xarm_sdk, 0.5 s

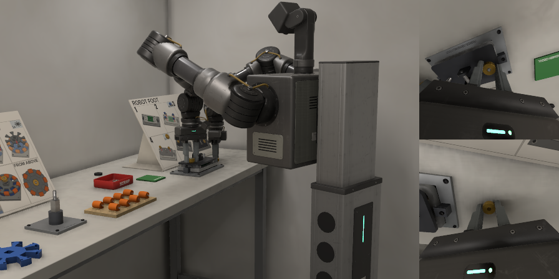R 566 -117 14, 0 0 -100, 63 -78 0, 26. L 481 92 54, 0 0 -100, 25 97 0, 26. Base. Camera -976 1394 430, 71 -68 -15, -69 -72 -1
right.set_servo_cartesian([566.3, -117.1, 14.3, 179.9, -0.1, 39.0])
right.set_gripper_position(202)
left.set_servo_cartesian([480.9, 92.4, 53.8, 180.0, -0.1, 165.8])
left.set_gripper_position(202)
base.move(0.0, 0.0, 0.0)

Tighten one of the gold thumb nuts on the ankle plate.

right.set_servo_cartesian([566.8, -117.2, 14.1, 179.9, -0.2, 39.0])
right.set_gripper_position(0)
left.set_servo_cartesian([481.9, 92.0, 54.6, 180.0, -0.1, 106.7])
left.set_gripper_position(2)
base.move(0.1, 0.0, 0.0)
